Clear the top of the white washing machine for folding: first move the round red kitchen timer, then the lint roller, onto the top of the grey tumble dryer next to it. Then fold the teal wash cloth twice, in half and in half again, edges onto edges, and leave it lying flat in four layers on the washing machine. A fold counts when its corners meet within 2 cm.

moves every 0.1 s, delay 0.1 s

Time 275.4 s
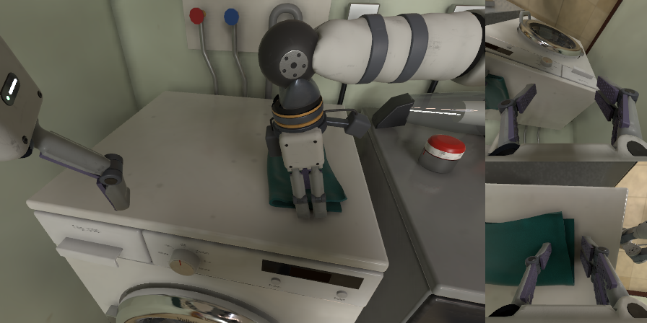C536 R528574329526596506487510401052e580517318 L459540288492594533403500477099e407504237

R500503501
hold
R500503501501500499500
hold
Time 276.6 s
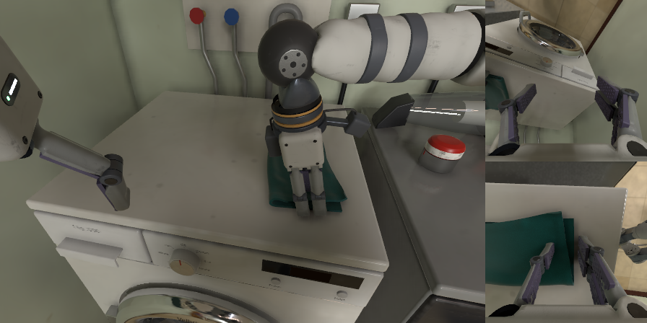C536 R528574328526596505487509401039e580517318 L459540288492594533403500477099e407504237

R501502506501500499489
R501502506
R501501506501500499490
R501501507
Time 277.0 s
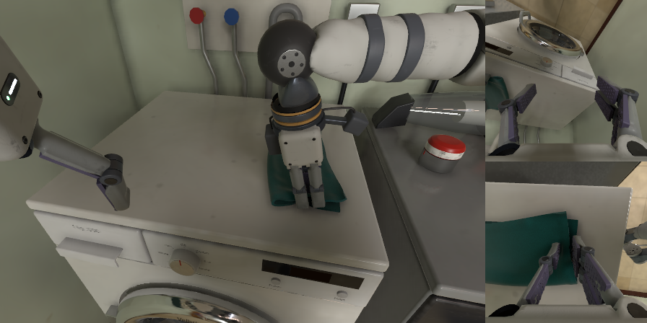C536 R528574330527596506487510401018e579517318 L459540288492594533403500477099e407504237

R501501506500500500494
R501501505500500500494
R501502504
hold
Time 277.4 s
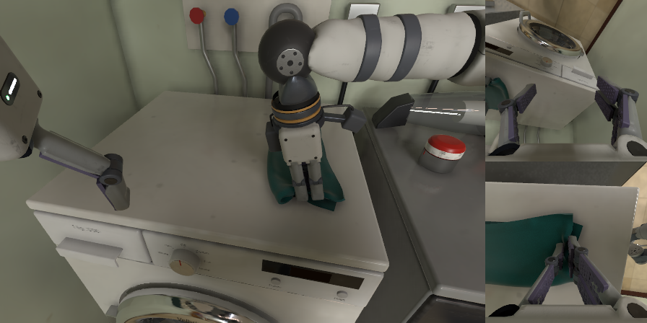C536 R528574333527596506487510401007e579518318 L459540288492594533403500477099e407503237

hold
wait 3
R501490506
R501479513500500501500
R501473518500500502500
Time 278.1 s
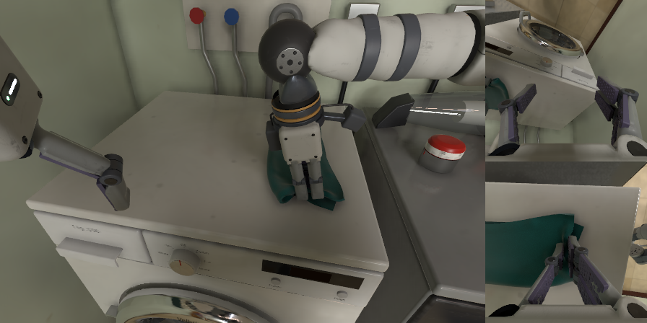C536 R528573334527596506487510401007e579517318 L459540288492594533403500477099e407504237

R502473520500499502500
R502475524499498503500
R503478527498497505500
R503482529498497506500
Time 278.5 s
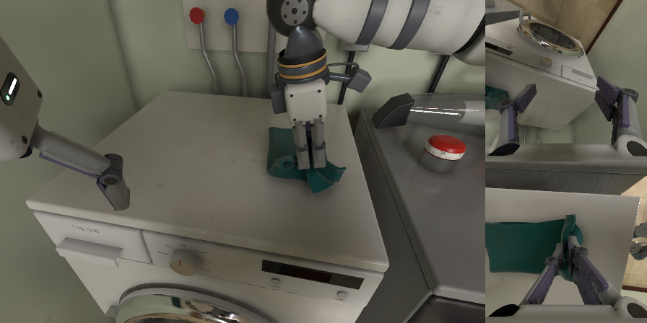C536 R529562342523597505488508401007e579514317 L459540288492594533403500477099e407503236

R503486531499497506500
R503492533499497506500
R503497534498497507500
R503503534498497507500
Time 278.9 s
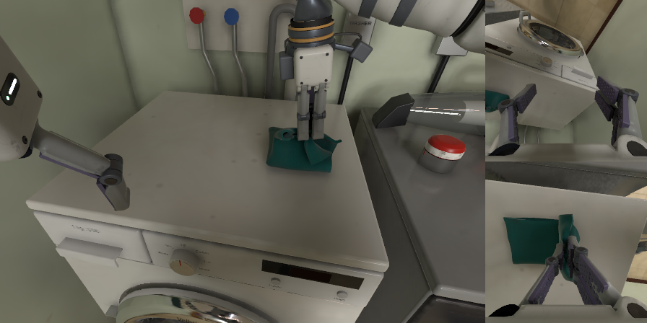C536 R530556354514599502492503400006e578513317 L459540288492594533403500477099e407503236

R503507533499496506500e491508507
R503511531499497505500
R503512527499498505500
R501509517
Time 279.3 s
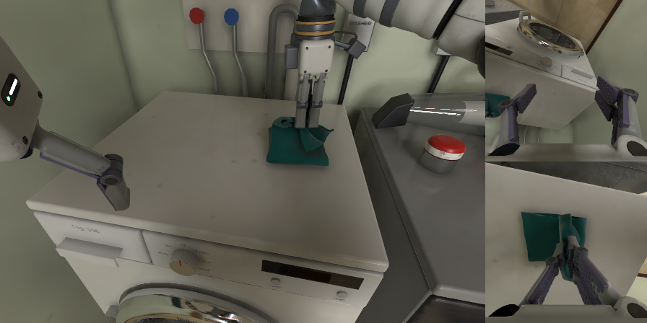C536 R532558368505600498496498400006e573516320 L459540288492594534403500477099e407503236

R500504507502499501500
hold
hold
hold
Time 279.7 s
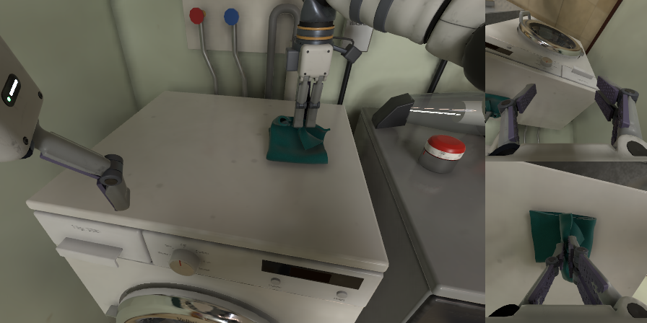C536 R532561372503600498498498400006e572517321 L459540288492594533403500477099e407504237

hold
R501503509499500501500
R502508517
R503512521499499501500
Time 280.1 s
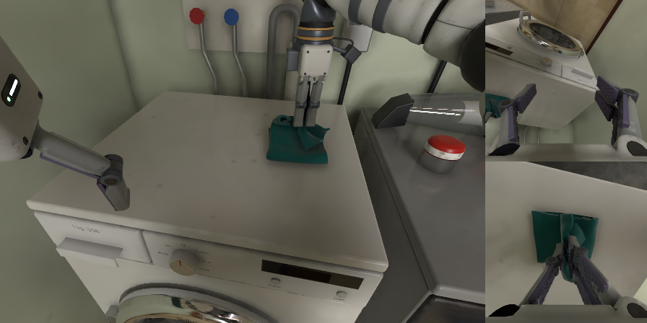C536 R532561374502600498498498400006e571517322 L459540288492594533403500477099e407504237

R503512521500499501500
R502512519500499501500
R501512516
R501513514
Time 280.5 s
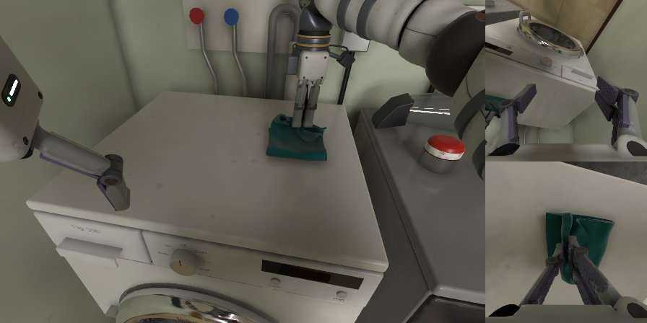C536 R534566382500600496499496400006e563519324 L459540288492594533403500477099e407504236

R501511512501500500524
R501507508
hold
hold
